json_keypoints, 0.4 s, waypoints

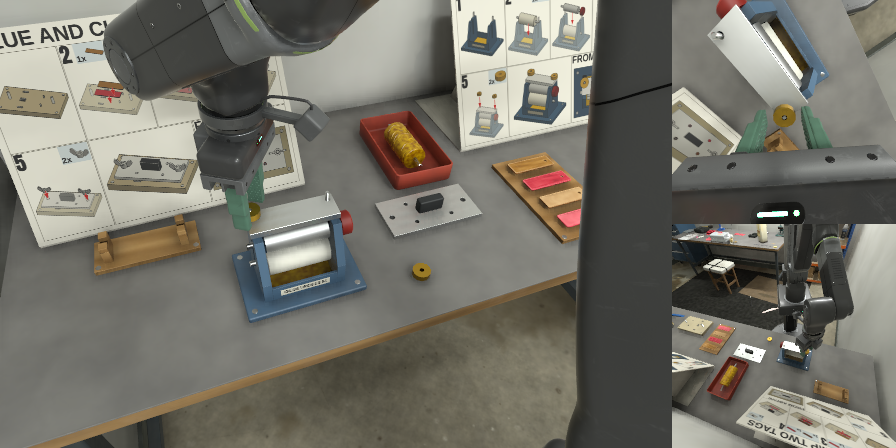R 583 -11 133, 0 0 -100, -59 80 0, 40. Base. Camera 210 187 535, 50 -47 -72, -66 -75 2
{"arm": {"points": [582.5, -10.5, 252.7, 601.1, -35.0, 132.8, 565.2, 13.6, 132.6]}, "base": [0.0, 0.0, 0.000]}

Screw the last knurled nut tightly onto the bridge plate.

{"arm": {"points": [572.3, -22.3, 289.6, 592.9, -44.3, 169.6, 552.8, 0.9, 169.7]}, "base": [-0.2, 0.1, 0.000]}
